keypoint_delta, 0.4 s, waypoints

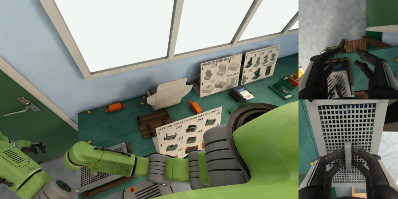R -252 728 103, 2 100 2, 32 1 -95, 9, tips 18 -13 146, 18 13 146, -18 13 146, -18 -12 146. L -552 648 122, 0 100 0, -16 0 99, 34, tips 19 25 147, 18 -25 147, -18 -25 147, -18 25 147. Base. Head -20 53. Camera 1658, 0 80 60, 100 0 0

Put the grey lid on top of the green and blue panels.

R501503500498499503501499495t500499500i500501500m500501500r500499500 L500500500499500505500500496t500501500i500500500m500499499r500501500 B500500500
